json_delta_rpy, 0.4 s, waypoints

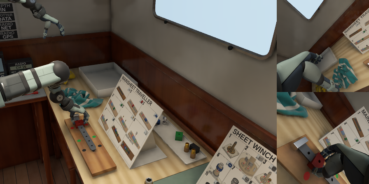R 520 -20 877, 0 0 -100, 98 -19 0, 43, tips 13 12 104, 18 67 105, 4 67 105, -11 60 103. L 521 194 1280, 0 0 -100, -100 0 0, 81, tips 13 10 103, 18 -89 104, 3 -89 105, -11 -90 102. Base. Camera -7 -1139 1660, 57 69 -45, 78 -62 3

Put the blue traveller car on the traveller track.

{"right": {"position": {"x": -0.6, "y": -35.9, "z": 74.4}, "rotation": {"roll": 0.0, "pitch": -0.1, "yaw": 13.2}, "grip": 0.81, "thumb": {"thumb_x": 0.0, "thumb_y": -11.9, "thumb_z": 0.0}, "index": {"index_x": -0.6, "index_y": 13.4, "index_z": 0.1}, "middle": {"middle_x": 0.0, "middle_y": 13.3, "middle_z": 0.0}, "ring": {"ring_x": 0.0, "ring_y": 17.5, "ring_z": 0.0}}, "left": {"position": {"x": -0.3, "y": 0.4, "z": 0.0}}, "base": {"forward": 0.2, "left": 0.0, "turn_left": 0.0}}
